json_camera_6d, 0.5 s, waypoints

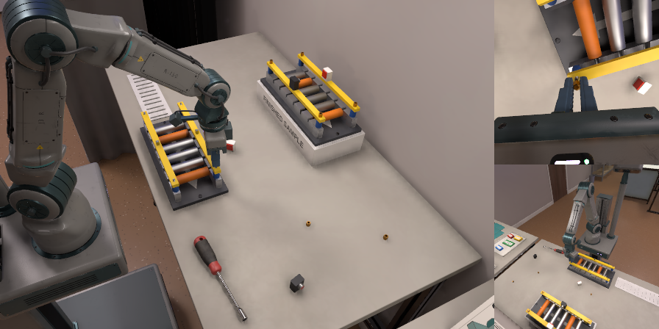R -83 -12 1028, -1 70 72, -19 -71 68, 9. Base. Camera 843, 1 -69 -72
{"arm": {"position": [-0.083, -0.012, 1.028], "rotation": [-0.981, 0.132, -0.143, -0.195, -0.705, 0.682], "gripper": 0.009}, "base": [0.000, 0.000, 0.000]}

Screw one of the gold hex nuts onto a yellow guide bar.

{"arm": {"position": [-0.083, -0.002, 1.037], "rotation": [-0.981, 0.135, -0.139, -0.193, -0.705, 0.682], "gripper": 0.000}, "base": [0.000, 0.000, 0.000]}
